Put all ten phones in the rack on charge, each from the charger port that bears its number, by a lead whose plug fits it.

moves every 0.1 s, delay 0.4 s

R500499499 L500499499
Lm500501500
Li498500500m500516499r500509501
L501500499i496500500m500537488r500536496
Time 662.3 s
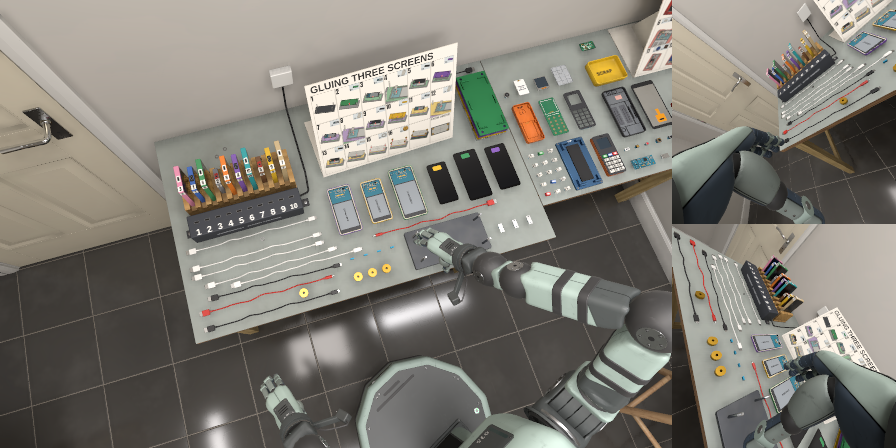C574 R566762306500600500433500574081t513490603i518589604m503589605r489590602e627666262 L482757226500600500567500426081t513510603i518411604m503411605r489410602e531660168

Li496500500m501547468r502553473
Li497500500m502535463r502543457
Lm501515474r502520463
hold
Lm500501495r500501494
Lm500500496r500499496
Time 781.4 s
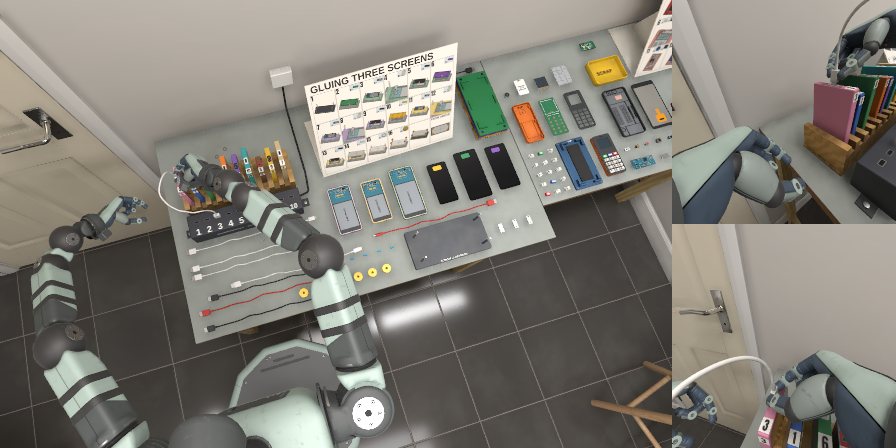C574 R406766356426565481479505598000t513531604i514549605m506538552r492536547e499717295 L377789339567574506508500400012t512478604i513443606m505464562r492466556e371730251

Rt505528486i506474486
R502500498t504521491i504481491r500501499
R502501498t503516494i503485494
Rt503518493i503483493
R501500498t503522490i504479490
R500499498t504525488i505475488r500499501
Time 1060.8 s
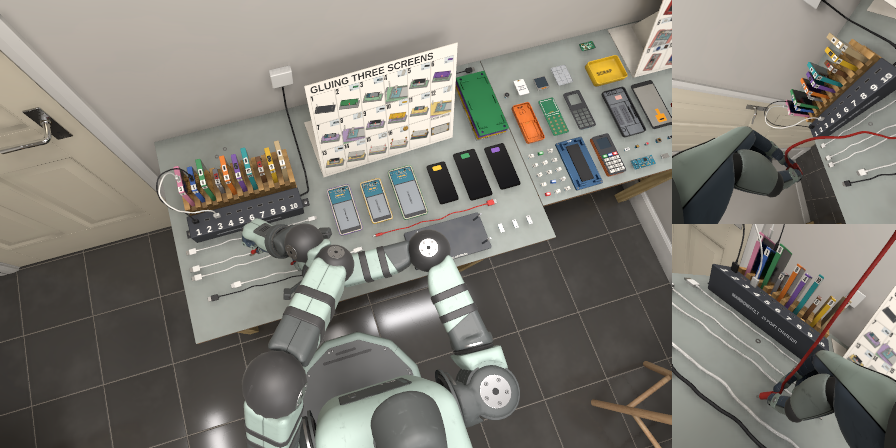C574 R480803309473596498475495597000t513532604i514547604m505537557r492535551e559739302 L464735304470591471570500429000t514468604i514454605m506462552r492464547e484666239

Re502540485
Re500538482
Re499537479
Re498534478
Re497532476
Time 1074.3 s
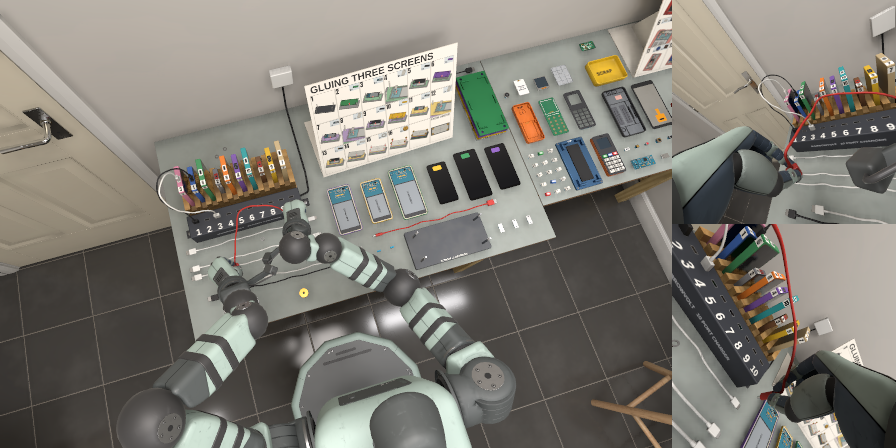C574 R484774335521597514471492595000t513533603i514547604m505537556r492535550e548765288 L449762298514595528583504445000t513468604i514454605m506462552r492464547e441673228

R502485517 L519516510507498495500
R502488516 L519516511506498496500e510514527
R501489516 L519516512505498497500
R500490516 L520515513504498497500
R499491515 L521515514504499497500
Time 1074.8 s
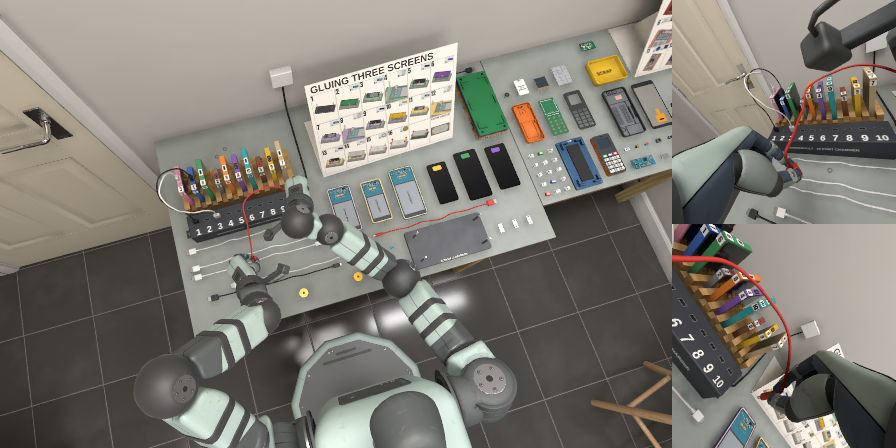C574 R485763346521597515471492595000t513533603i514547604m505537556r492535550e545756291 L459771305522588541585503448000t513468604i514454605m506462552r492464547e445678241

R500492514 L521514515504499497500
R500493513 L521513516504499497500
R500494512 L520512515504499497500
R500496510 L519510513504499498500
R500497508 L515508510503499498500
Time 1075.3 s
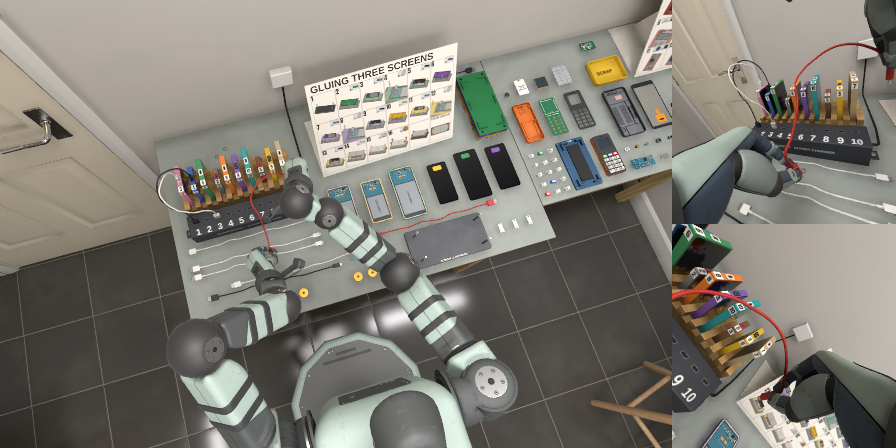C574 R484759354521597514471492595000t513533603i514547604m505537556r492535550e543748293 L468780312526583549587501451000t513468604i514454605m506462552r492464547e454686254

R499498505 L511505507
L506502503501500499500
Lt505475488
R501499498500500499500
hold
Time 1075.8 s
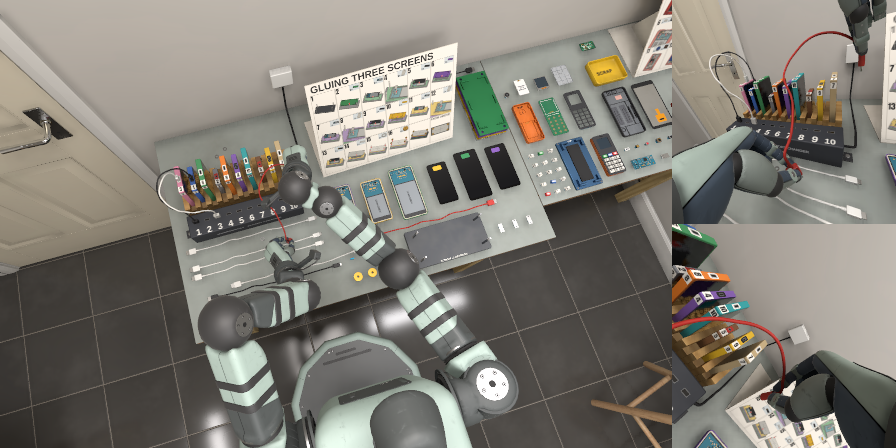C574 R484757360521597514471492595000t513533603i514547604m505537556r492535550e542742293 L477785320529579554588500452000t513468604i514454605m506462552r492464547e461692262

R501499499
hold
hold
hold
hold
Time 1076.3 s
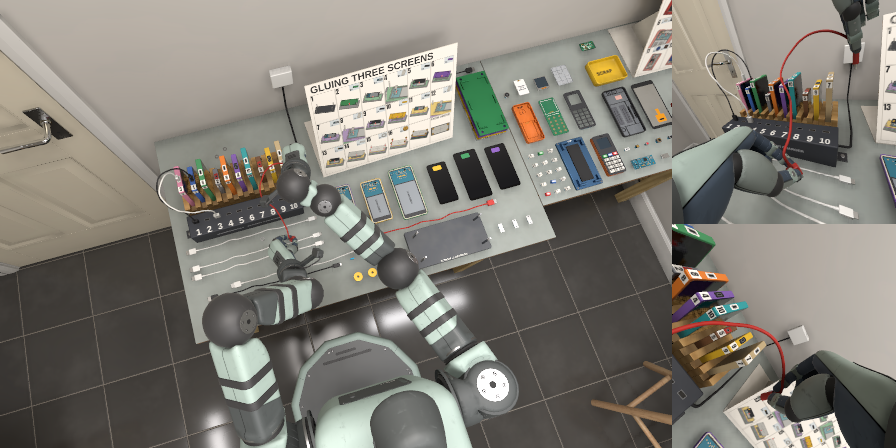C574 R483756361521597514471492595000t513533603i514547604m505537556r492535550e541741293 L478786320529579554588500452000t514468604i514454605m506462552r492464547e462692262

L501499500
R502499498
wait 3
L501499499 B501503500
B504512500
B508525500
